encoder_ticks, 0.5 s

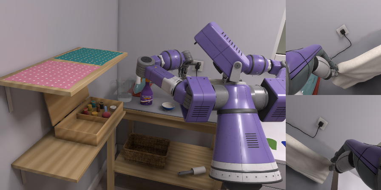R joints 140 48 -90 133 -123 102 -82, 500 -158 187, 25 -9 -96, 91 -33 27, 0, tips 15 42 125, 21 51 126, 7 51 126, -12 47 122. L joints 139 45 -94 113 58 -66 66, 588 89 189, 26 -6 -96, -94 20 -26, 0, tips 14 -40 125, 21 -50 125, 4 -48 125, -13 -46 122. Torso joints 355. Base. Camera -860 556 676, 91 -12 -40, -11 -99 6
3644,2592,1018,3556,643,3213,1114,0,15,42,125,21,51,126,7,51,126,-12,47,122,3627,2560,982,3338,2713,1298,2796,0,14,-40,125,21,-50,125,4,-48,125,-13,-46,122,355,0,0,2048

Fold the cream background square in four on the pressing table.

3585,2585,1003,3613,666,3221,1195,0,20,80,104,19,27,114,5,39,119,-12,48,122,3596,2596,947,3404,2724,1283,2819,0,20,-78,105,18,-26,113,5,-37,119,-13,-46,122,355,0,0,2048
